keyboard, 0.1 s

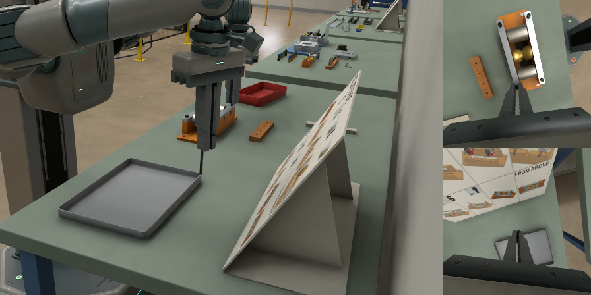R -12 312 750, 0 100 0, -71 0 -71, 4. L 52 392 1297, 0 100 0, -88 0 47, 9. Base. Camera 467, 2 39 92, 100 -5 0

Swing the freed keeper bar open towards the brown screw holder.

R> x4 L> r1 x9
